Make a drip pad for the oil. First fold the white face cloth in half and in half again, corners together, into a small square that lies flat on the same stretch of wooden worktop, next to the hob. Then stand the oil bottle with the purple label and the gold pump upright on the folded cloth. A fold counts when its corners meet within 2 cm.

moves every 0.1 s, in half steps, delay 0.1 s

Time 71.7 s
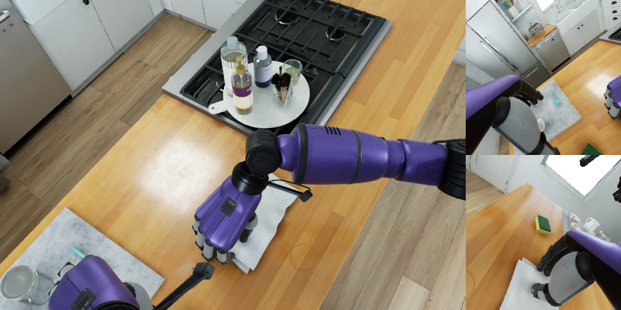C559 R479759329499600500430500428033t526551718i537610720m507611719r478611713l451615691e619691345 L432688278500600500582500443168t526518716i537318718m507317719r478316713l451319680e479680157

Rt500505500i500494500m500496501r500495500l500496500
R504506498t500505500i500494500m500495500r500494500l500496500
R504506498t500506500i500494500m500495500r500494500l500496500
Rt500506500i500494500m500495500r500494500l500496500
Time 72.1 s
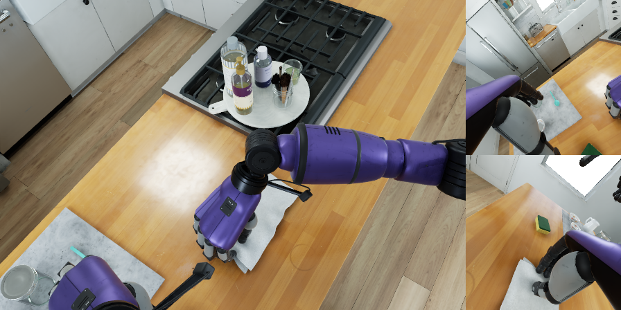C559 R479759328499600500430500428023t526555718i537603720m507606719r478605713l452610691e619691345 L432688278500600500582500443168t526518716i537318718m507317719r478316713l451319680e479680157

Rt500501499i500494499m500495500r500494500l500496500
Ri500493499m500495500r500494500l500496500
Rm500495500r500494500l500496500
R504504500i500496500m500496500r500494500l500496500
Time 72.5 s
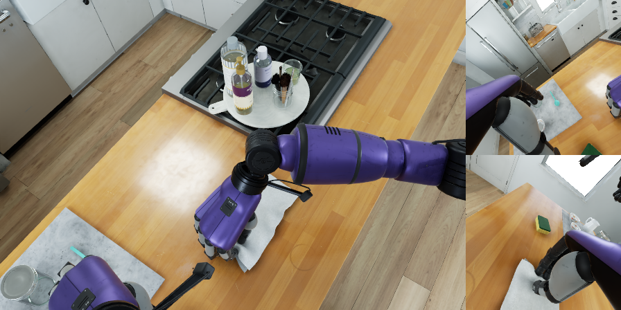C559 R479759328499600500430500428014t526557718i537596719m507599719r478597713l452605691e619691345 L432688278500600500583500443168t526518716i537318718m507317719r478316713l451319680e479680157

R504504500i500496500m500496500r500494500l500496500
Ri500495500m500496500r500495500l500496500
Ri500495500m500496501l500496500
R504506500i500496500m500496501l500496500
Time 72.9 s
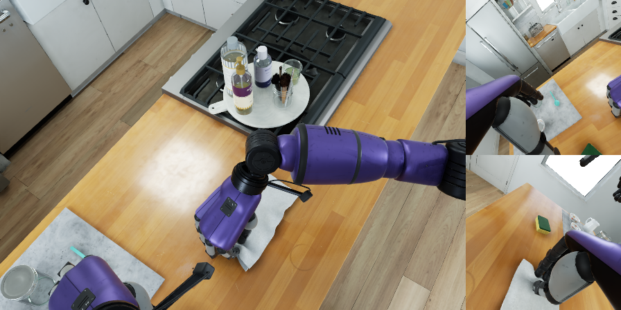C559 R479759328499600500430499428009t526557717i537591720m507593719r478589713l452599691e619691345 L432688278500600500582500443168t526518716i537318718m507317719r478316713l451319680e479680157

Rm500496500l500496500
Rt501509499i500495498m500499499l500495500
Rt502523494i499488495m500496497
Rt504535488i498482492m500493496
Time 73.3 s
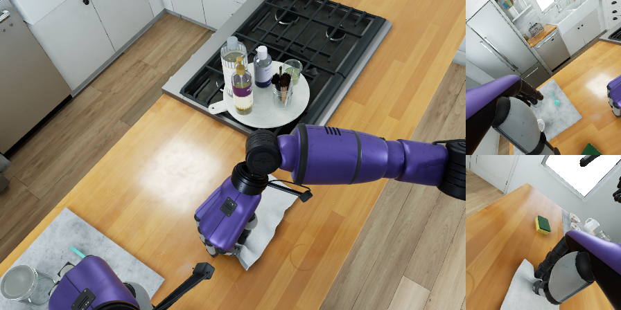C559 R479759328499600500430499428005t526557717i537587720m507589719r478588713l452594691e619691345 L432688278500600500582500443168t526518716i537318718m507317719r478316713l451319680e479680157

Rt504537487i498480492m501491496
R502504498
Rt504535487
Rt504536487m500490496
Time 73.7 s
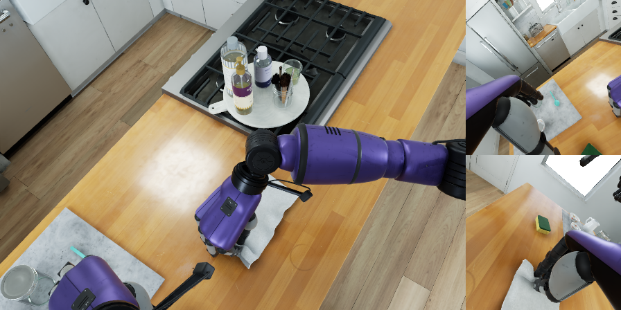C559 R479759329499600500430500428000t526563717i538587720m508589718r478588713l452592691e619691345 L432688278500600500583500443168t526518716i537318718m507317719r478316713l451319680e479680157

hold
hold
Rt504536487m501490496
hold
hold
Rt504537486
hold
R502504496
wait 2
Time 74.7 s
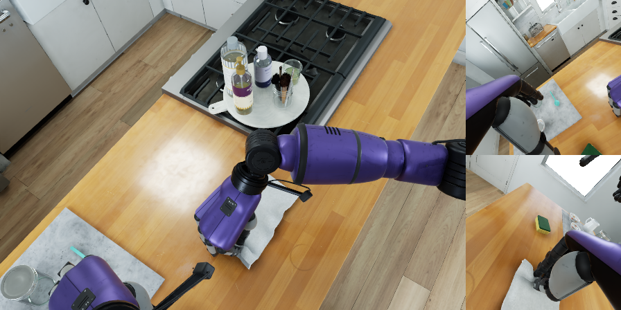C559 R479759328499600500430499428000t527563717i539588720m507587719r478588713l452592691e619691345 L432688278500600500582500443168t526518716i537318718m507317719r478316713l451319680e479680157

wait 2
R504488500
R506476502498500500500
R508458506496500502500
R510444512494500502500
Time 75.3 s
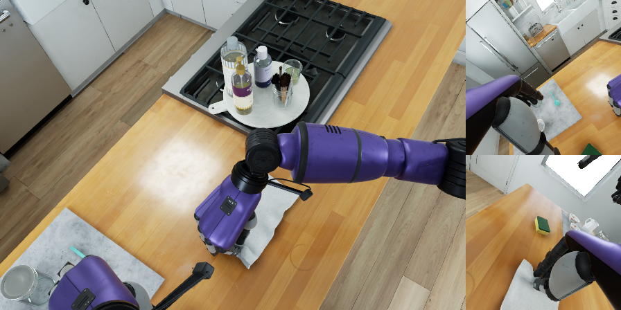C559 R479757329499600500430499428000t527564717i539588720m507587719r478588713l452592691e619690346 L432689278500600500583500443168t526518716i537318718m507317719r478316713l451319680e479680157

R517428519494500504500
R523424527492500504500
R531428541490500504500
R540436555488498504500
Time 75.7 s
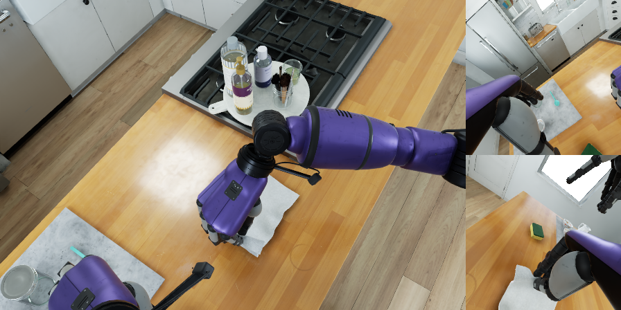C559 R482743332496600496430494429000t527564717i539588720m507587719r478588713l452592691e624688350 L432688278500600500582500443168t526518716i537318718m507317719r478316713l451319680e479680157

R548464568488498504500e509482516
R553492574486500504500
R555522574486500502500
R550538570486500504500
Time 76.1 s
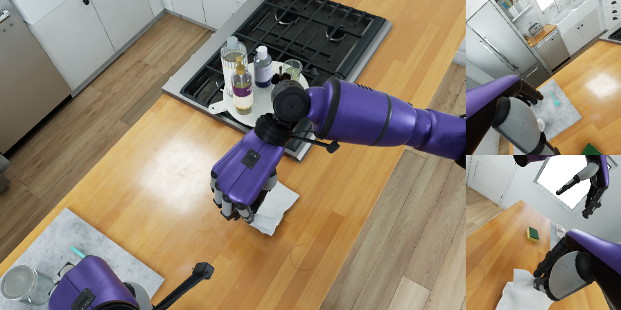C559 R491735345490599488431485429000t527564717i539588720m507587719r478588713l452592691e634687356 L432688278500600500582500443168t526518716i537318718m507317719r478316713l451319680e479680157

R542542557490500502500
R536540547492500502500
R527532533496500500500
R521526523498502498500
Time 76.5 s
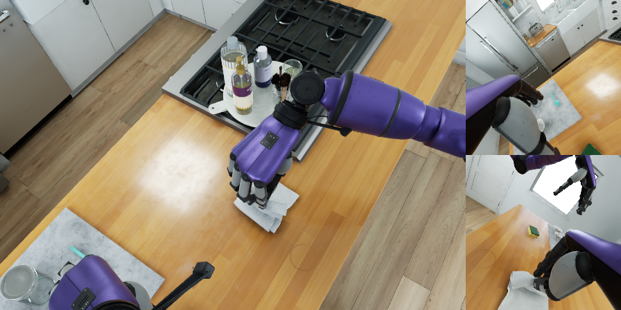C559 R499743357485597479433475430000t527565717i539589720m507588720r478588713l452592691e641692357 L432688278500600500582500443168t526518716i537318718m507317719r478316713l451319680e479680157

R510512512
R506504504502500498500
hold
hold
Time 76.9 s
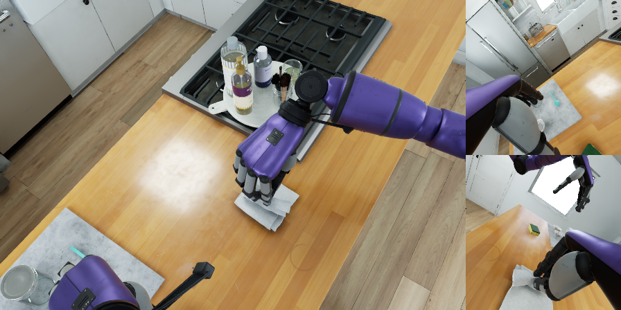C559 R502747361485596477432474431000t527565717i539589720m507588720r478588713l452592691e642693357 L432688278500600500583500443168t526518716i537318718m507317719r478316713l451319680e479680157

hold
hold
hold
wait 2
R508508508500502500500
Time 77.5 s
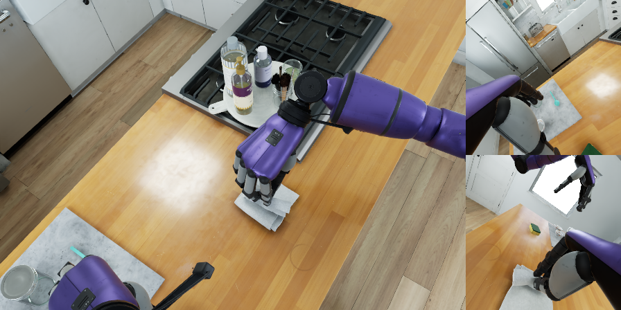C559 R502747361486597478432475431000t527565717i539589720m507588720r478588713l452592691e642692357 L432688278500600500582500443168t526518716i537318718m507317719r478316713l451319680e479680157

R515520518500506500500
R521530525500508498500
R521530525500508498500
R517524521500506500500
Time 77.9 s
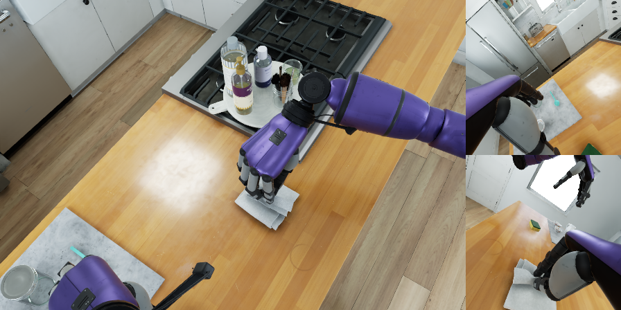C559 R505752365486597479429476434000t527565717i539588720m507588720r478588713l452592691e644694357 L432688278500600500582500443168t526518716i537318718m507317719r478316713l451319680e479680157

R512518514500504500500t504535487i496480492e474492493
R508508508t503524492i497493497m500499497r500507500l499506501
R506500504t501502498i498510499m500515500r500517501l499517501
R506496502t500486500i499515498m500525501r500526501l500522500
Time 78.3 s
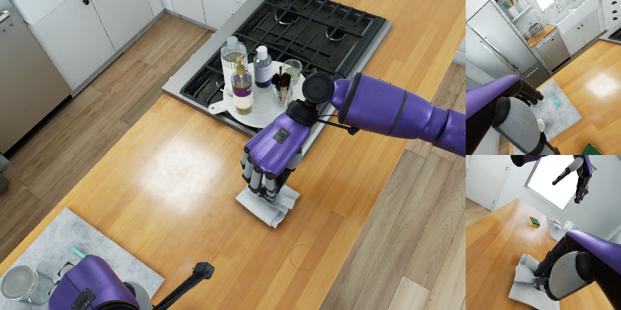C559 R507755368486597479428475435000t526566717i537591721m507590719r478592713l451596691e646694358 L432688278500600500582500443168t526518716i537318718m507317719r478316713l451319680e479680157

R504496500t501481501i499521500m500522500r500517499l501515500
R504494502t500482502i500520500m500517500r500510499l501511500
R504492504t500494501i500510500m500509499
R506482506t500500501i500502499m500501500
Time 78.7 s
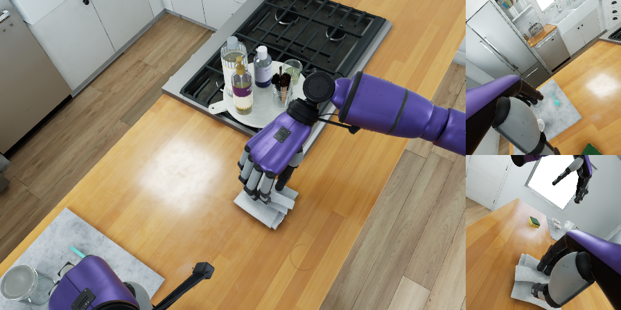C559 R507754368486597479428476435042t526548717i536615720m507617719r478614713l452617691e647694358 L432688278500600500582500443168t526518716i537318718m507317719r478316713l451319680e479680157

R508466508t500502500i500498500m500496500
R508446510502500500500
R506434506506500496500
R487442480514496490500
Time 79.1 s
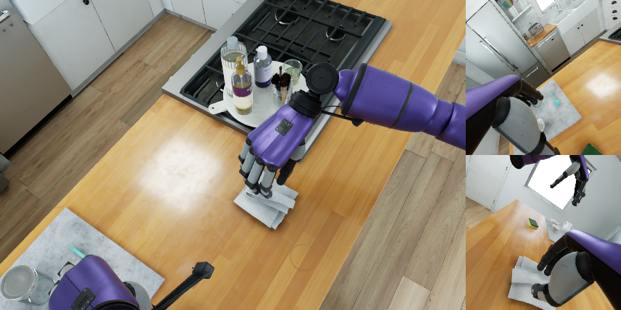C559 R509746371486597480428476435039t526549718i537614719m507614719r478615713l452619691e648692360 L432688278500600500582500443168t526518716i537318718m507317719r478316713l451319680e479680157

R468460455521492483500t500504500i500496500m500496500r500495500l500495500
R454482436527490481500t500505500i500496500m500496500l500494500
R452498434529492481500t500505500i500495500m500495500r500495500l500494500e397458474
R460512441526492485500t500505500i500495500m500495500r500495500l500494500e407466469
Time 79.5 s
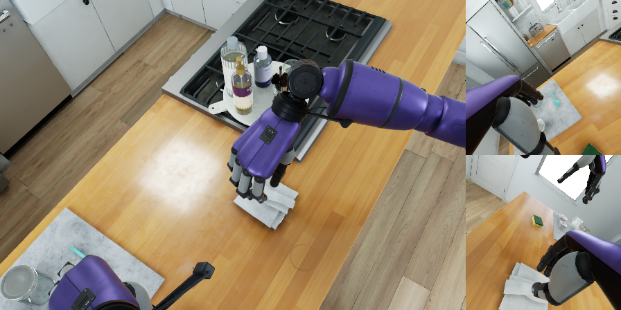C559 R502740362499600496429497429031t526553718i536610719m507610719r478610713l452613691e640684360 L432689278500600500583500444168t526518716i537318718m507317719r478316713l451319680e479680157

R470520455518494489500t500504500i500495500m500495500r500495500l500494500
R483526471510496496500t500504500i500495500m500495500r500494500l500494500
R493526484504498500500t500504500i500495500m500495500r500494500l500494500
R500514494t500504500i500495500m500495500r500494500l500494500
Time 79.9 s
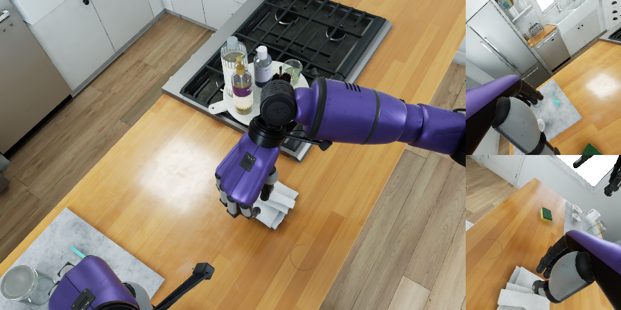C559 R497746355509599509432513427019t527559718i536604719m507604719r478604713l452606691e627680356 L432689278500600500583500444168t526518716i537318718m507317719r478316713l451319680e479680157

Rt500505500i500495500m500495500r500494500l500494500
R504498498500500504500t500505500i500495500m500495500r500494500l500494500
Rt499505500i500495500m500495500r500494500l500495500
Rt499505500i500495500m500495500r500495500
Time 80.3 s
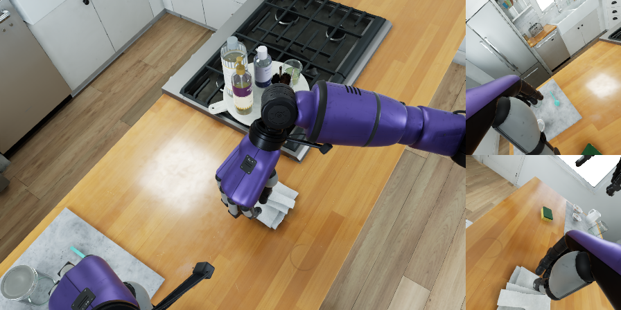C559 R497747355508599509432512427007t527565718i536598720m507598719r478596713l451598692e627681356 L432688278500600500582500443168t526518716i537318718m507317719r478316713l451319680e479680157

Rt500505500i500494500m500495500
R502506500t500505500m500496500
R504522500498500502500t500503499i500498499m500499500
R506534502t501514495i500492497m500496498
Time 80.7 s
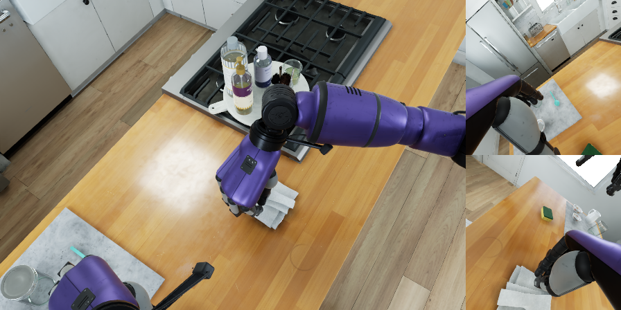C559 R497748355507599509432511427000t526570718i537592720m507592719r478592713l452596692e628681356 L432688278500600500582500443168t526518716i537318718m507317719r478316713l451319680e479680157

R506538502498500502500t503526490i499486494m500493496
R504532502t502521493i499487496m500494498
R502526498m500497499r500496500l500495500
R502514498t504530487i498480492m501494497
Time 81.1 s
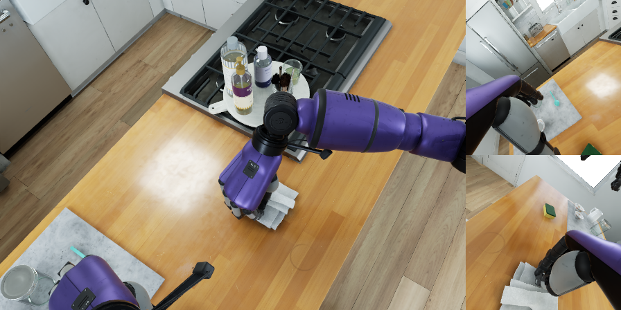C559 R497756356507600507432510427000t526575716i537592720m507588718r478592713l451596692e629685355 L432689278500600500583500443168t526518716i537318718m507317719r478316713l451319680e479680157

Rt504533486i498479492m501493497
hold
hold
Ri497479491
hold
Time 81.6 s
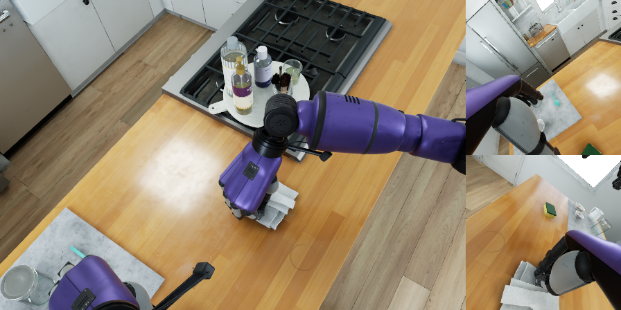C559 R497757355506600507432510427000t526575716i537591720m508586717r478588713l451591692e629686354 L432688278500600500582500443168t526518716i537318718m507317719r478316713l451319680e479680157

hold
R504502502t504530488i499481492m500496498r500501500l500501500
R508502506502502498500t503514494i500495497m500504500r500506500l500507500
R512502510502502496500t501497499i500502498m500509501r500509500l500508499
R512500508t500482502i500513500m500513502r500517500l500512500
R510500506t500486503i499506500r500507500l500507500
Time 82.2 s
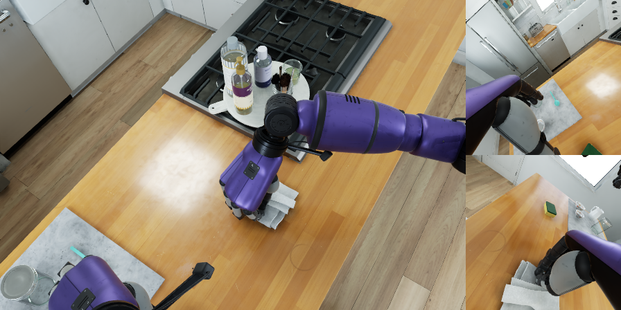C559 R498757356508599508432511427000t526576715i537594720m507590717r478594713l452597691e629686355 L432688278500600500582500443168t526518716i537318718m507317719r478316713l451319680e479680157

R508500504t500480502i499514500m499518502r500512500l500512500
R506500502t500488501r500506500l500507500
R506500504502500498500t500485500i500515500m500518501r501511500l500509500
R506500504t500490500i500511501m500513502r501508500l500505500
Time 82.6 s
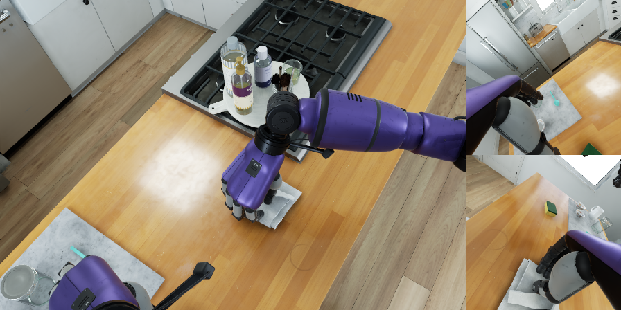C559 R499757358508599508432511428025t526555718i536606718m507606718r478608713l452610691e630685355 L432688278500600500582500443168t526518716i537318718m507317719r478316713l451319680e479680157

R506500502t500490500i500511501m500513502r501509500l500506500
R506502502i500510501m500512502r500509500l500507500
R506502502t500501500i501508501
R506502504502500498500t500501500i501508501m500510501r500507499l500505500
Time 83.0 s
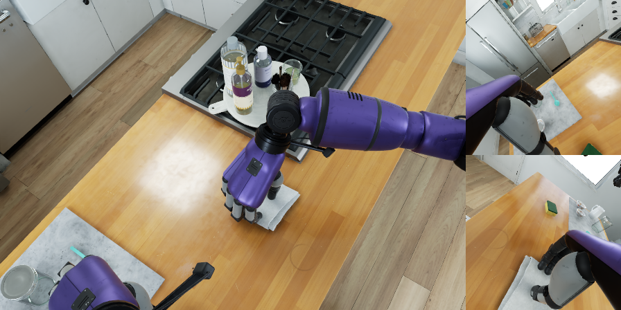C559 R500757359508599509432512428049t526543718i536618719m507619719r479619713l452618691e631685356 L432688278500600500582500443168t526518716i537318718m507317719r478316713l451319680e479680157

R506502504t500503500m500507501r500502500l500501500
R506500502t500502500i500505500m500506501
R506502502t500501500i500501500m500501501r499498500l500501500
R508502502t500495500r499500500l500506500
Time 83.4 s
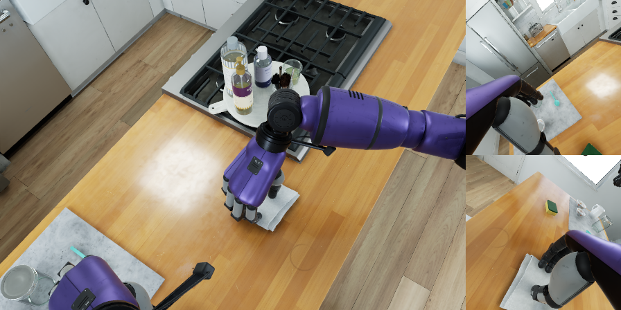C559 R501756360509599509432513428053t526546718i537624719m507625719r479624713l452621691e631685356 L432688278500600500583500443168t526518716i537318718m507317719r478316713l451319680e479680157

R508500504502500498500t500493500i500499500m500499500r500501500l500507500
R508500504t500492500i500502500m500502500r500504500l500508500
R508500504
R508500504t500495500i500505500m500505500r500505500l500505500
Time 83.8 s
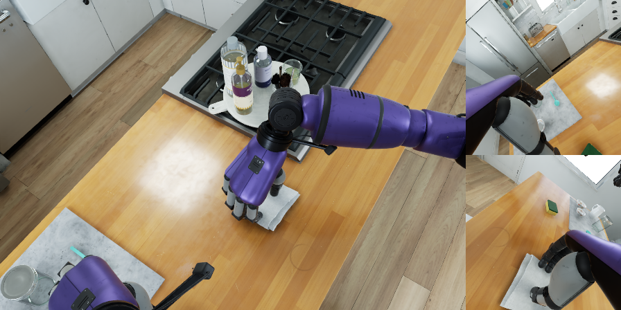C559 R502756360509599510432513428059t526540718i537625719m507625719r478625712l452629691e632685356 L432688278500600500582500443168t526518716i537318718m507317719r478316713l451319680e479680157

R508500504502500496500m500505500
R508500504t500495500i500506500m500507500r500505500l500505500
R506500504l500503500
R508500504t500495500i500506500m500507501r500505500l500505500
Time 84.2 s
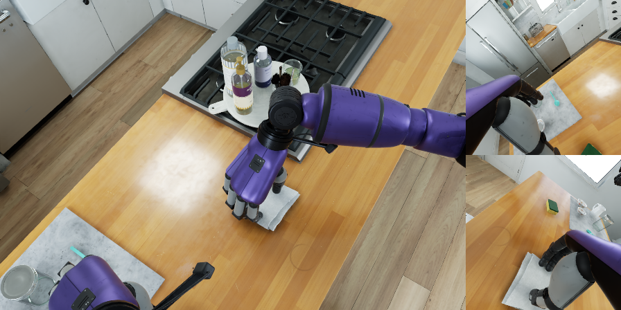C559 R503756361510599510432514428070t526535718i537631719m507631719r478631712l452634691e632684357 L432688278500600500582500443168t526518716i537318718m507317719r478316713l451319680e479680157

R508500502i500505500m499506501l500503500
R506500502502500498500t500495500i500507500m499508501r500505500l500505500
R506500502
Rm500506501
